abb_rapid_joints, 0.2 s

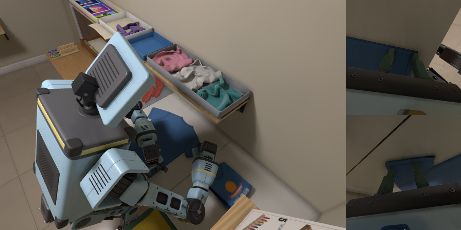R joints 62 42 -42 95 66 -76 -32, 538 -226 786, 18 38 -91, -91 42 0, 40. L joints 88 -14 -98 95 64 -91 20, 258 -154 785, 0 0 -100, -100 0 0, 40. Torso joints 416. Base. Camera 1 -578 1831, 44 49 -75, 77 -64 3
T_ROB_R: MoveAbsJ [61.8,41.7,-41.7,95.2,66.2,-76.4,-31.6], vmax, fine, tool0;
T_ROB_R: g_MoveTo 40.4;
T_ROB_L: MoveAbsJ [88.3,-13.9,-98.1,94.9,63.5,-91.4,20.4], vmax, fine, tool0;
T_ROB_L: g_MoveTo 40.0;
Set_torso [416.3];
Set_base [0.0,0.0,0.0];

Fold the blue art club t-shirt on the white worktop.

T_ROB_R: MoveAbsJ [61.7,41.5,-41.9,94.9,66.0,-76.2,-31.7], vmax, fine, tool0;
T_ROB_L: MoveAbsJ [88.1,-13.9,-98.4,94.7,63.3,-91.1,20.2], vmax, fine, tool0;
Set_base [0.0,0.2,0.0];
